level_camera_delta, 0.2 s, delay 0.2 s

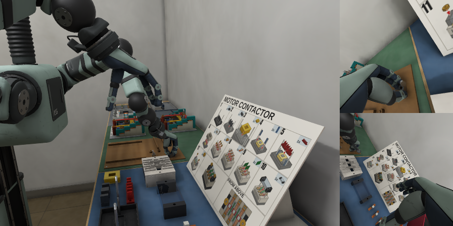R -81 91 478, -1 100 0, 89 0 46, 81, tips 13 -10 103, 18 89 104, 3 90 105, -11 90 102. L -12 381 873, 0 100 0, -74 0 -67, 9, tips 12 -27 105, 20 -51 106, 6 -47 106, -8 -34 55. Base. Camera 394, -1 23 97, 100 4 0

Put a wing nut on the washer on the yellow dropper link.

R500500500500500500500 L501494500500500500491t501487496i499507498m499503497r500500497 B500500500
